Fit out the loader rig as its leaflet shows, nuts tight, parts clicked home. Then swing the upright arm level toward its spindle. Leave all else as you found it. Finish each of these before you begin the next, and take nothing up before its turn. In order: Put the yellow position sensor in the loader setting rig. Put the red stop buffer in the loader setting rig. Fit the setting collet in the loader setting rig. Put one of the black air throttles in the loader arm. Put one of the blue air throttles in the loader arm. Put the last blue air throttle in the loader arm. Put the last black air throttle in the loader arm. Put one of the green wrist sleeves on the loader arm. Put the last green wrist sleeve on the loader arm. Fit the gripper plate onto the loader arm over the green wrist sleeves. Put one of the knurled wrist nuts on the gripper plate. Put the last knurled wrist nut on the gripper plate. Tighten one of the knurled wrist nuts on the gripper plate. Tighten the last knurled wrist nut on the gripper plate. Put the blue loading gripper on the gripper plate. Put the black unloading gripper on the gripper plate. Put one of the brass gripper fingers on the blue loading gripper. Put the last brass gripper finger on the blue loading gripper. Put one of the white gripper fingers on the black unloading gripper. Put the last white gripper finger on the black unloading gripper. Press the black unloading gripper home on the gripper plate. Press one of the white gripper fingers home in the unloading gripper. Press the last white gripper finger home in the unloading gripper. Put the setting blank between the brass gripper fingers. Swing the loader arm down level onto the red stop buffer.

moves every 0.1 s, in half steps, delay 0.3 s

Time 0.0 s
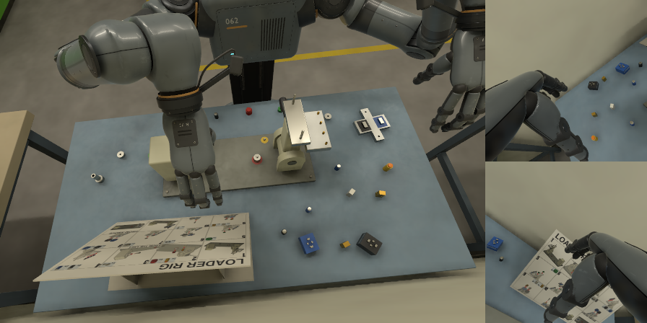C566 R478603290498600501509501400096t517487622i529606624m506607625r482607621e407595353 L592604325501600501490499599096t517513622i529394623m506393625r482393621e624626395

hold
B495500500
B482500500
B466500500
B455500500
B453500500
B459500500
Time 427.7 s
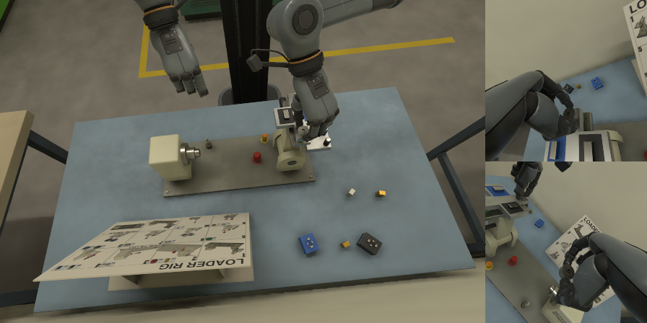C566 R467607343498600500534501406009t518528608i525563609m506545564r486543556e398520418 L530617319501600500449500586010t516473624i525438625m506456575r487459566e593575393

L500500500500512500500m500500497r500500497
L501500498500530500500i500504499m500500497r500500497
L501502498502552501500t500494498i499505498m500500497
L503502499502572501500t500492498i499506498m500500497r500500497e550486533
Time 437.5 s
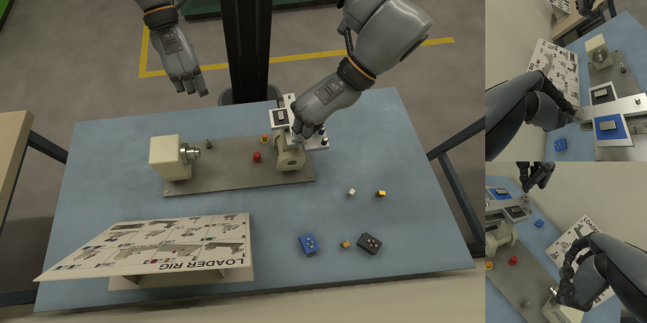C566 R467607343498600500534501406010t518528608i525563609m506545564r486543556e398521418 L527611318501600499591499541000t515459624i524452624m506456572r487459563e602567399

L491500504502522501500t502493498i500506498
L494500503502514501500t501490497i499510496m500500498r500500498
Lt501492498i499508497m500500497
L501500503500502500500t502496499i500504499
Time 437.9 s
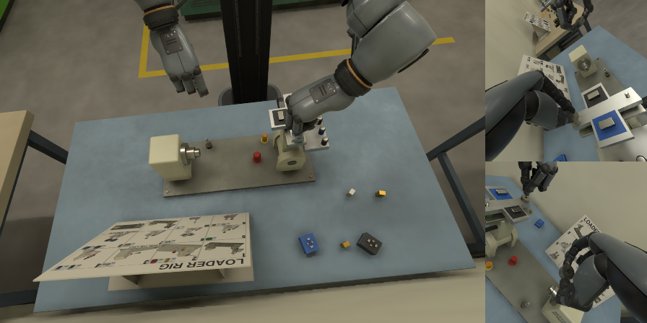C566 R467607343498600500534501406010t518528608i525563609m506545564r486543556e398521418 L525611319501600500598499521000t516458624i524449625m506456573r487459565e598569395

Lt502495498i499505498
Lt502500500i500501500m500500501
Lt501500500i500499500m500500502r500500502
Lm500500503r500500503
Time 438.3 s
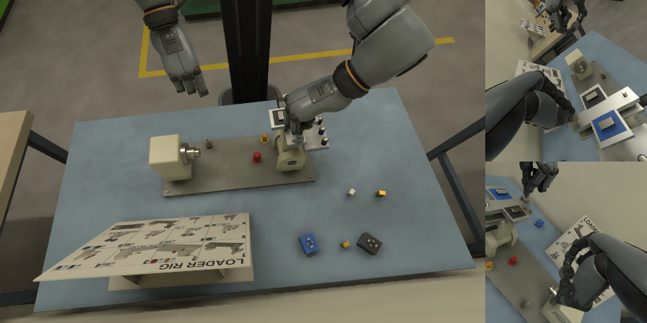C566 R467607343498600500535501406010t518528608i525563609m506545564r486543556e398521418 L525611320500600500598500518000t515458624i524450625m506456570r487459563e598569395

Lt501497499
Lt501500500i500495501m500500503
Lt501514502i501484503m500498516
Lt499529503i503464504m500481539r500500501
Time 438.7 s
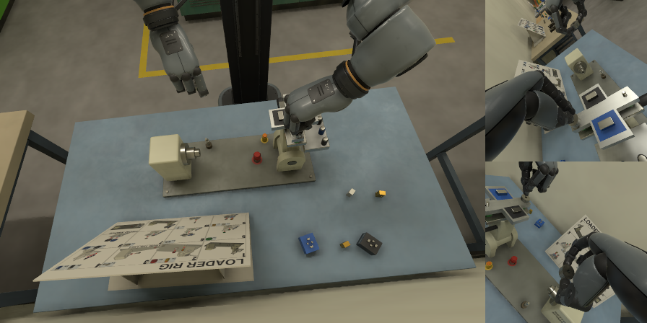C566 R467607343498600500535501406010t518528608i525563609m506545564r486543556e398521418 L525611320500600500598500518000t515459624i524451624m506456573r487460565e598569395

Lt502537501i504453500m500450546
Lt502538497i504457496m500442532
Lt501528495m500456511
Lt500516496m500483500
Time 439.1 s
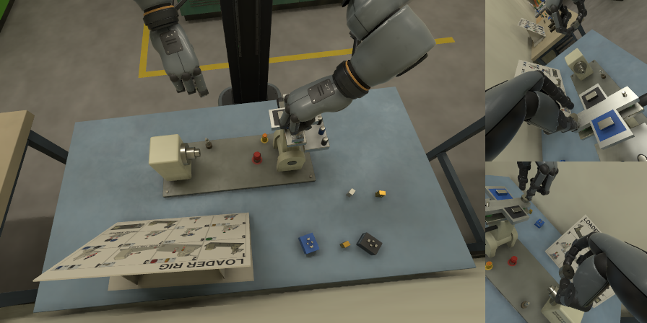C566 R467607343498600500535501406010t518528608i525563609m506545564r486543556e398521418 L525611320500600500598500518040t515485627i527419629m506438614r487460566e598569395

Lm500493499
Lt500499500i500501500m500501500
L500502500499502497500t500493501i499506500m500507500
L501504498500504496500t500489501i499510500m500513500
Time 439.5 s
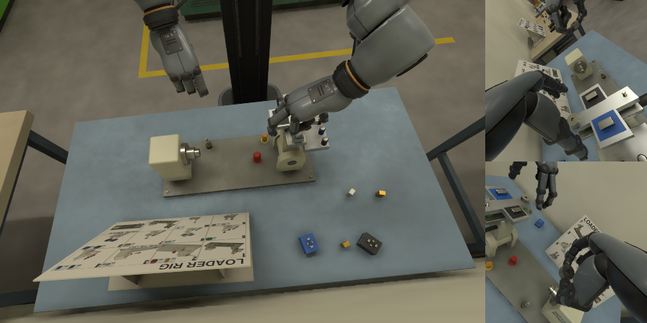C566 R467607343498600500534501406010t518528608i525563609m506545564r486543556e398521418 L525611320500600500598500518096t517512622i529396624m506396624r487460566e598569395

L499506497500508493500t500486501i499510499m500512500
L501508498501510491500t500487500i499510499m500512500
L501508498500508493500t500487500i499512500m500512500
L500504500500506496500t500487500i499513500m500512500
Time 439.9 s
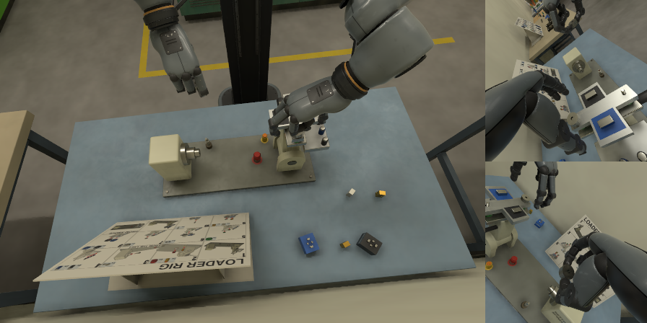C566 R467607343498600500534501406010t518528608i525563609m506545564r486543556e398521418 L525612319504600500599496515077t517501624i528407625m506406624r487460566e596569394

L500502500t500494500i499506500m500505500
L500502500t500496500i500505500m500505500
L500506500t500497500
L502510501t500498500i500502500m500502500
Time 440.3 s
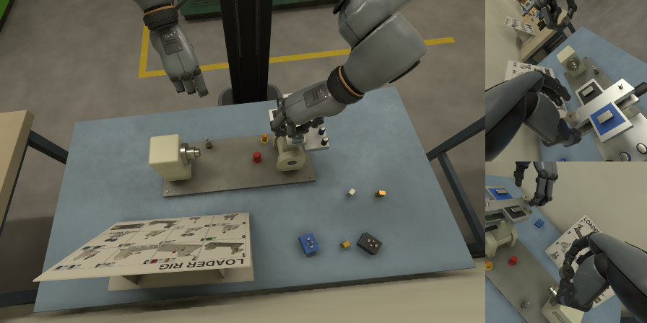C566 R467607343498600500534501406010t518528608i525563609m506545564r486543556e398521418 L525613319508600500599492510049t517486624i526421624m506420624r487460566e594569393

Rt500504499 L502510501t500501500
L500512500t500499500i500501500m500501500
L500512500t500494500i500503500m500503500r500500499
L502512501t500499500i500501500m500501500r500500501
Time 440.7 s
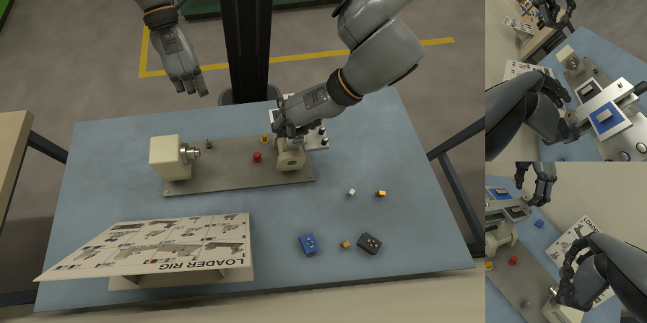C566 R467607343498600500535501406010t518528608i525563609m506545564r486543556e398521418 L525615319508600500599493510045t517484624i526423625m506422624r487460566e594569393

L502510501i500499500
L500508500r500500501
L499504502
hold
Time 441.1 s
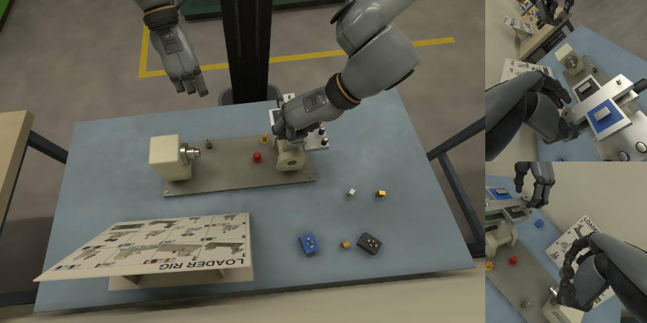C566 R467607343498600500535501406010t517527608i525562609m506545564r486543556e398521418 L525618319508600500599492510042t517482624i526424625m506424624r487460567e594571393

L500500500
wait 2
Lt500498500i500501500m500501500
Lt500495500i500505500m500505500
Lt500495500
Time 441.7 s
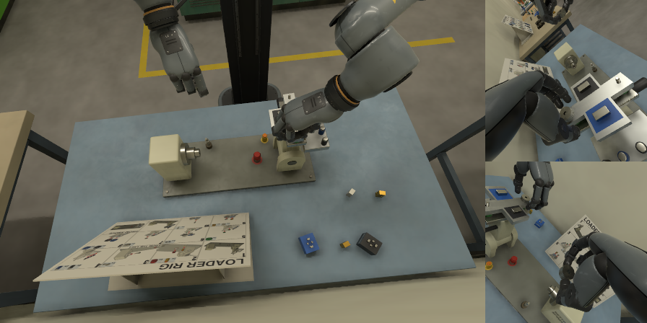C566 R467607343498600500535501406010t517527608i525562609m506545564r486543556e398521418 L525618319508600500599492510044t517484624i526423625m506423624r487460567e594571393

Lt500495500i500505500m500505500
Lt500496500i500505500m500505500
Lt500496500i500504500m500505500
Lt500496500i500504500m500505500
Lt500495500i500504500m500505500
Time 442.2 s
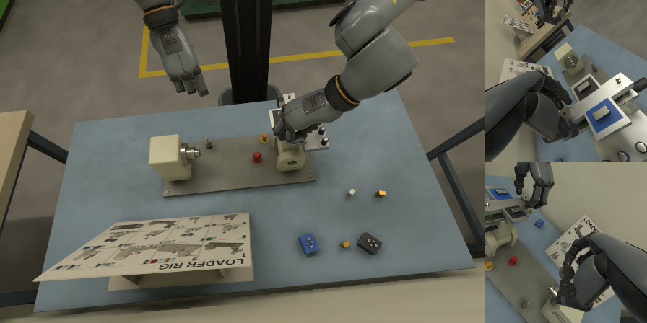C566 R467607343498600500535501406010t517527608i525562609m506545564r486543556e398521418 L525618319508600500599493510031t517477624i526430625m506430624r487460567e594571393

Lt500495500i500504500m500505500
Lt500495500i500505500m500500499
Lt500495500i500505500m500499500
Lt500495500i500505500
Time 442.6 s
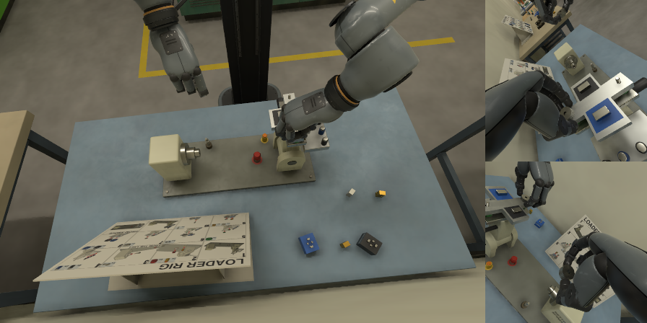C566 R467607343498600500534501406010t517527608i525562609m506545564r486543556e398521418 L525618319507600500599493510021t517472624i525435625m506435625r487460567e594571393

Lt500495500i500505500
Lt500494500i500502500
Lt500497499i500502499m500502499
Lt501487496i499506498m500507498r500500498
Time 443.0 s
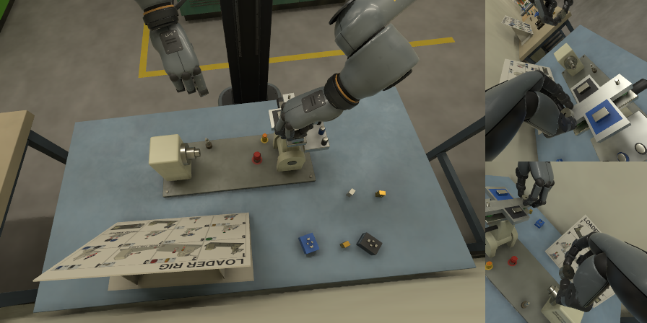C566 R467607344498600500535500406010t517527608i525562609m506545564r486543556e398521418 L525618320508600500599492510016t517469624i525439625m506434625r487460567e594571393

Lt502476490i499513495m500513495r500500497
Lt503471487i499515494m500515494r500500497
Lt502473488i499513495r500500497
Lt501476489r500500497
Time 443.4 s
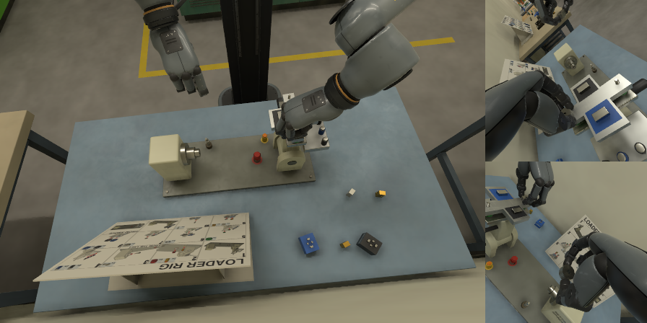C566 R467607343498600500535500406010t517527608i525562609m506545564r486543556e398521418 L525618320508600500599492510010t518465624i525442624m506436624r487459566e594571393

L503504488r500500497
Lt500482491r500500497
Lr500500497
L507504488499498502500t500481491
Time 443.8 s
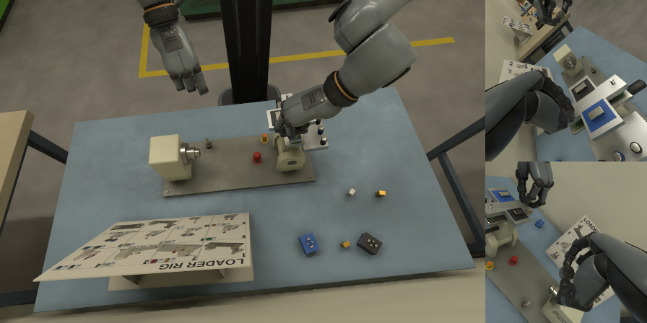C566 R466607344498600499535500406010t517527608i525562609m506545564r486543556e398521418 L525618321508600500599492510000t520456621i524449622m506433625r487459562e595571393

L510504487498498503500r500499498
L510504487
L512504486498498503500
L514504487m500517493r500499499
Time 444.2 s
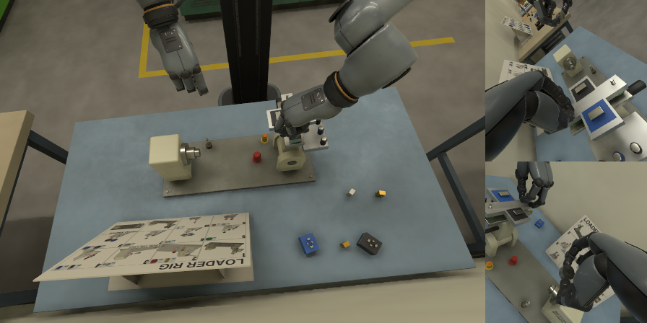C566 R466607344498600499534500406010t517527608i525562609m506545564r486543556e398521418 L525618321506600501599494510000t520456621i524449622m506433625r487459558e595571393

R503502495 L516504488498498503500
L517504487
L519504488498498503500
L520504486i499509496m500520492r500499499
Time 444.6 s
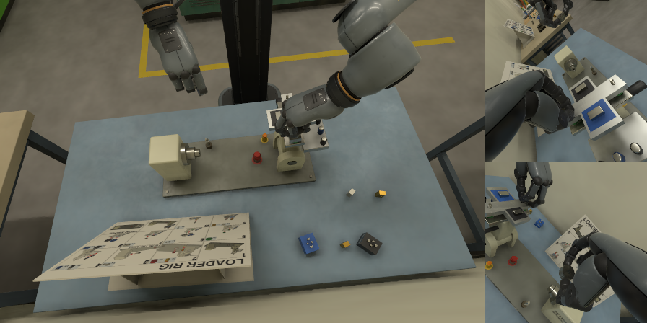C566 R466607344498600500534500406010t517527608i525562609m506545564r486543556e398521418 L525618321504600500599496510000t520455621i524448622m506432626r487458557e596572394

L503502490501500498500t503488494 B500500500
Lt503491495
hold
hold
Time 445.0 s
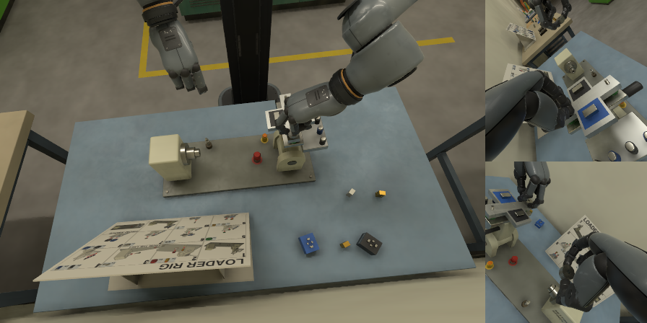C566 R466607344498600499534500406010t517527608i525562609m506545564r486543556e398521418 L525618323503600501600497508000t516448617i524451621m506429627r486457556e596572395

hold
hold
L507500492t502493497i500503499m500513496
L503496499t500498499i500501500m500503499
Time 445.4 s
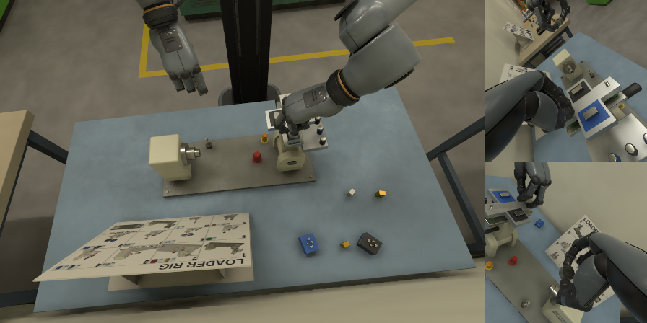C566 R466607344498600499534500406010t517527608i525562609m506545564r486543556e398521418 L525618323503600502600496508000t516448618i524452621m506431626r486457556e596572394

L502490501t500501500i500499500m500499500
L501484503t501501500i500498500m500498500
Rt501505498 L497478501t501502500i500497500m500498500
L497478498t501503500i500496500m500498499
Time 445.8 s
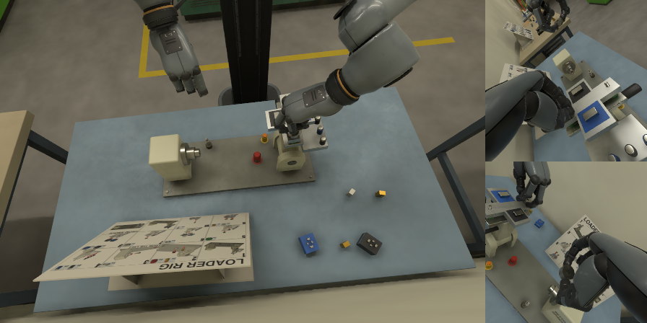C566 R466608343498600500534501406010t517527608i525562609m506545564r486543556e398521418 L525617323504600502600496508000t515449618i524452621m506430626r486457556e597572395

L496482495t501513503i501488502m500495499r500501502
L497484494t500524505i502482503m500491498r500502506
L498488496t499530506i502478504m500488499r500503506
Lt501529504i502477502m500486499r500502507
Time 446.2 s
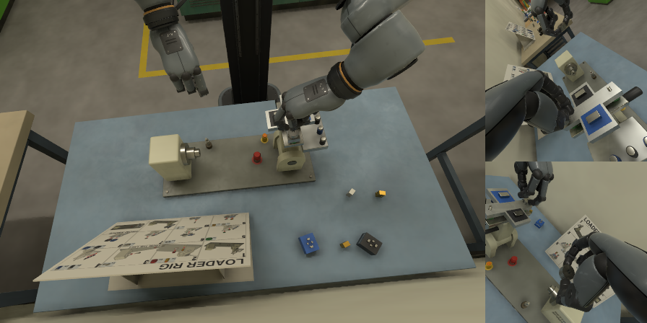C566 R467607343498600500534500406009t517528608i525562609m506545564r486543556e398521418 L524613323504600501600496509000t515451617i524448621m506427626r486457557e597570394

Lt502524502i502478501m500486500
L500500500t502516500m500492500r500500503
Lm500498500r500500502
Lm500502500
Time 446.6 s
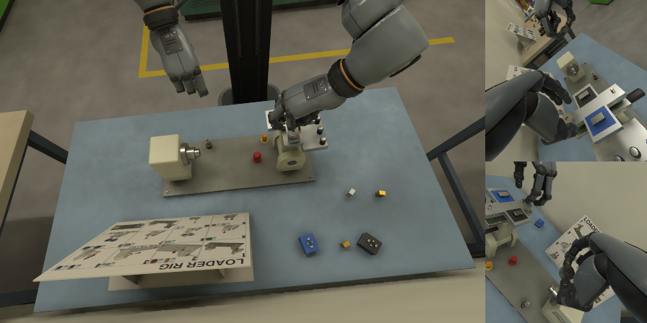C566 R467607343498600500534501406009t517528608i525562609m506545564r486543556e398521418 L524612322504600501600496509056t516487624i527419625m506410625r487460565e596570394

Lm500504500
L501502498m500503500
L502506497
L503510495499498497500
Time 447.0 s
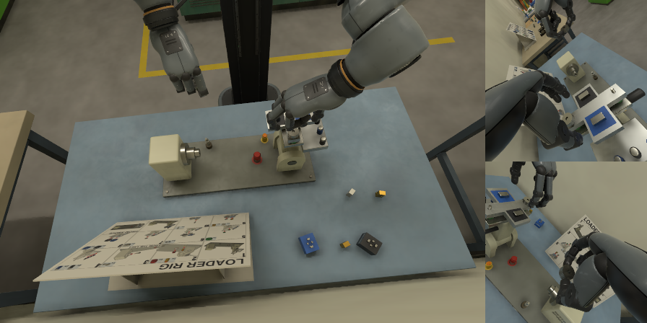C566 R467607343498600500534501406009t517528608i525562609m506545564r486543556e398521418 L524612322504600501600496509068t517495623i527412625m506409625r487460567e596570394

L504512493498498496500
L502512492498500496500
L504514493499500497500
L503512495499498497500
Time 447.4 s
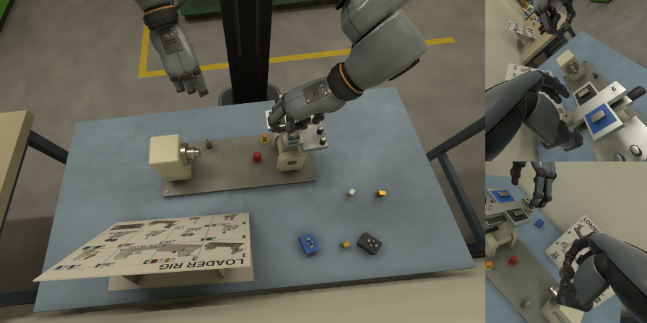C566 R467607343498600500534501406009t517528608i525562609m506545564r486543556e398521418 L524613321505600501599495510067t517495623i527412625m506411625r487460567e596570394

L504514498
L503514499
L502514501
L502514501
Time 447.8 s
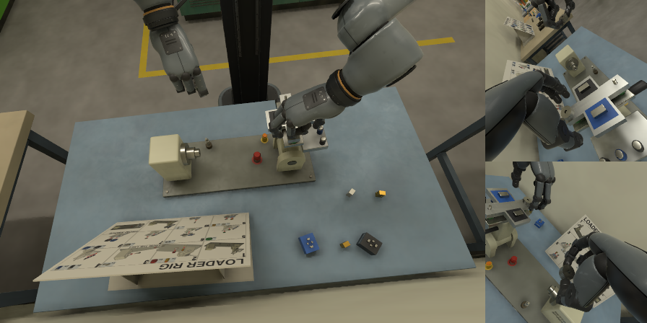C566 R466607343498600500534501406009t517528608i525562609m506545564r486543556e398521418 L525617320507600500599493511067t517495623i527412625m506411625r487460567e595571393

L502514501
L503514499
L503514499
L502512501
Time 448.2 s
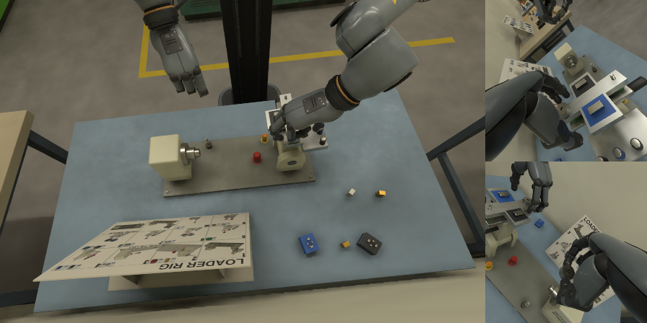C566 R467607343498600500534501406009t517528608i525562609m506545564r486543556e398521418 L526620320507600500599493511067t517495623i527412625m506411625r487460567e595573394

L500508500
hold
hold
hold
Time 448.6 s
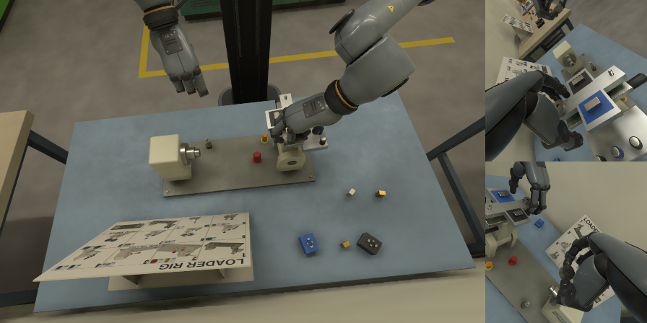C566 R467607343498600500534501406009t517528608i525562609m506545564r486543556e398521418 L526622320507600500599493511067t517495623i527412625m506411625r487460567e595574394

hold
L503498502
L506498501
Le503492502
L506498501
L506498501
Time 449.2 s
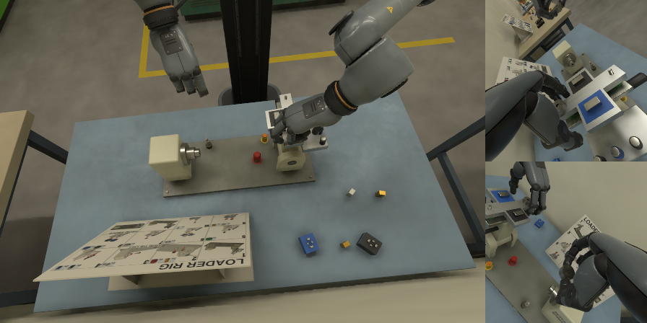C566 R467607343498600500534501406009t517528608i525562609m506545564r486543556e398521418 L526622320507600500599493511067t517495623i527412625m506411625r487460567e595574394

L506500501500502500500
L506500501
L508498502
L508498502
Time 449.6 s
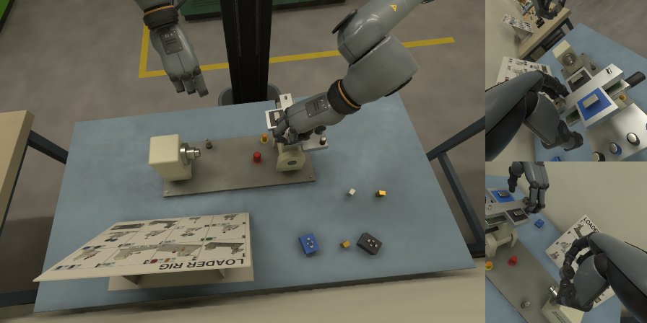C566 R467607343498600500534501406009t517528608i525562609m506545564r486543556e398520418 L528622320507600500599493510067t517495623i527412625m506411625r487460567e596573394

L507498500
L507498500
L508498502
L510500503
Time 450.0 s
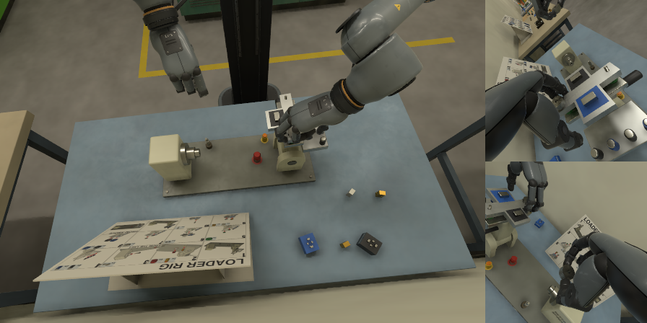C566 R466608343498600500534501406009t517528608i525562609m506545564r486543556e398520418 L529622320507600500599493510068t517495623i528410624m506411625r487460567e597573395

L510500503
L510498503
L511498504
L513498505
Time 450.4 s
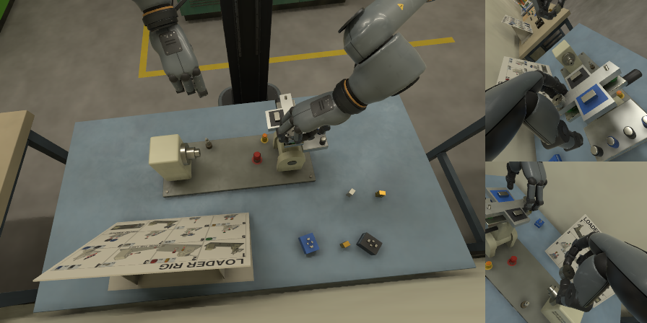C566 R466608343498600500534501406009t517528608i525562609m506545564r486543556e398520418 L530622320507600500599493510070t517495623i528408624m506409625r487460567e597573395

L513498505
L513498505i499507501
L515498506
L515500506
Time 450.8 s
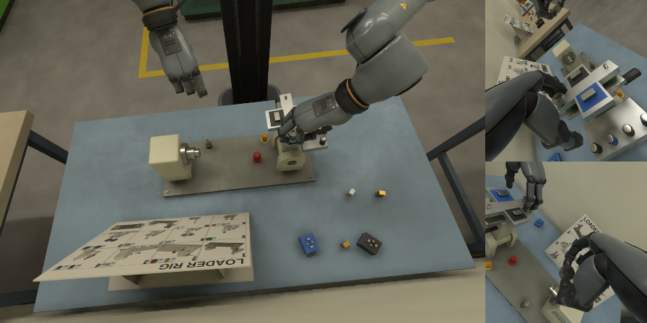C566 R466608343498600500534501406009t517528608i525562609m506545564r486543556e398520418 L531622319507600500599493510073t517495623i528405624m506407625r487460567e598572395

L515500506
L516498505
L516498505
Rt502505498 L515500506
